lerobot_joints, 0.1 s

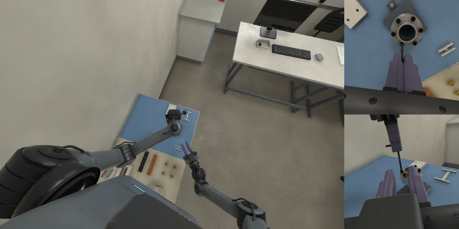R joints 21 25 -117 64 68 18 55, 309 -21 181, 61 79 0, 79 -61 0, 24. L joints 4 0 -33 88 61 -93 113, 397 114 185, 0 0 -100, -63 -78 0, 4. Torso joints 727. Base. Camera 207 25 1013, 29 16 -94, 47 -88 0
{"right_j1.pos": 21.2, "right_j2.pos": 24.7, "right_j3.pos": -117.5, "right_j4.pos": 64.4, "right_j5.pos": 68.1, "right_j6.pos": 18.1, "right_j7.pos": 55.2, "right_grip.pos": 25, "left_j1.pos": 4.1, "left_j2.pos": 0.4, "left_j3.pos": -33.2, "left_j4.pos": 88.1, "left_j5.pos": 61.2, "left_j6.pos": -93.0, "left_j7.pos": 113.2, "left_grip.pos": 5, "t1.pos": 727.3, "forward.pos": 0.0, "left.pos": 0.0, "turn_left.pos": 0.0}

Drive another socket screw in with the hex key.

{"right_j1.pos": 21.2, "right_j2.pos": 24.8, "right_j3.pos": -117.5, "right_j4.pos": 64.5, "right_j5.pos": 68.1, "right_j6.pos": 18.1, "right_j7.pos": 55.2, "right_grip.pos": 25, "left_j1.pos": 2.0, "left_j2.pos": 0.9, "left_j3.pos": -31.0, "left_j4.pos": 90.4, "left_j5.pos": 48.9, "left_j6.pos": -92.5, "left_j7.pos": 96.7, "left_grip.pos": 0, "t1.pos": 727.3, "forward.pos": 0.0, "left.pos": -0.2, "turn_left.pos": 0.0}
